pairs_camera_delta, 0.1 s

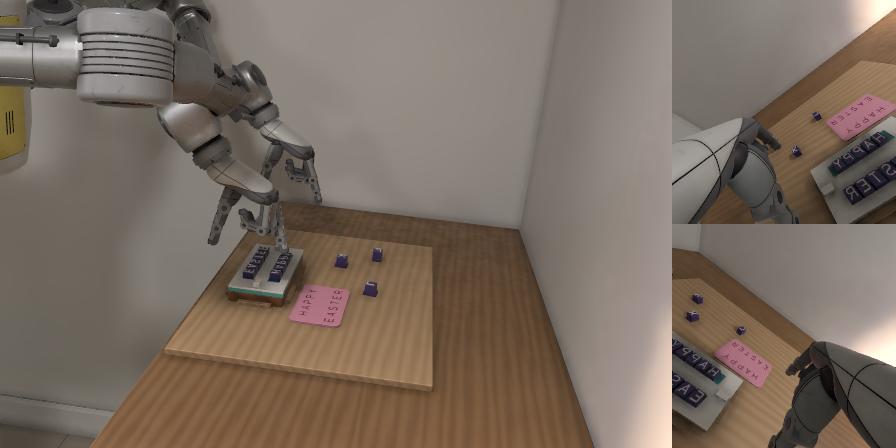R -141 28 1197, -9 94 34, 99 13 -9, 71, tips 9 -10 133, 17 108 136, 7 47 80, -11 43 71. L -96 -63 1467, -10 94 33, -99 -13 8, 74, tips 9 10 133, 16 -112 134, 7 -47 80, -11 -43 71. Base. Camera 1431, 9 -94 -33

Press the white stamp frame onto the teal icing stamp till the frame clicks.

R: position x=-4 y=-3 z=-31 rotation rx=-0.2 ry=-0.1 rz=+0.3 grip=+1 thumb thumb_x=+0 thumb_y=+0 thumb_z=+0 index index_x=+0 index_y=+4 index_z=-1 middle middle_x=+0 middle_y=+0 middle_z=+0 ring ring_x=+0 ring_y=+0 ring_z=+0 | L: position x=+4 y=-15 z=+5 rotation rx=+0.1 ry=+0.0 rz=+0.0 grip=-1 thumb thumb_x=+0 thumb_y=-1 thumb_z=+0 index index_x=+1 index_y=+1 index_z=+0 middle middle_x=+0 middle_y=+0 middle_z=-1 ring ring_x=+0 ring_y=+0 ring_z=+0
